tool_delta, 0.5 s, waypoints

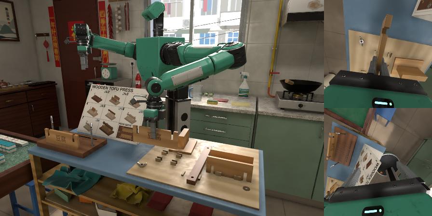R -466 104 1288, -1 100 0, -21 -1 98, 110. L -29 352 833, 1 100 -2, 40 1 92, 10. Base. Camera 476, 0 27 96, 100 0 0

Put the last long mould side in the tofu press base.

R501499501 L694514490503500500490 B500500500
